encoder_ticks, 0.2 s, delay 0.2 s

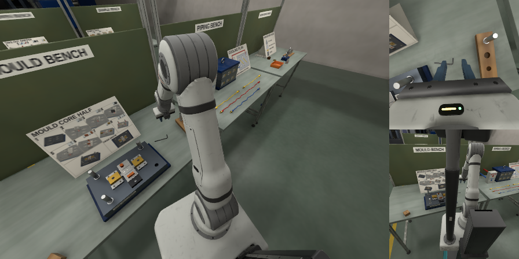R joints 2 21 115 2 21 -4, 611 -14 172, 40 0 -92, 2 -100 1, 36. Torso joints 533. Base. Head -29 47. Camera -6 112 714, 60 -33 -73, -48 -88 0
2067,2281,3356,2066,2288,1998,36,533,0,0,2048,1722,2581

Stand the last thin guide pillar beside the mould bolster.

2168,2380,3213,2077,2372,1969,36,533,0,0,2048,1722,2583
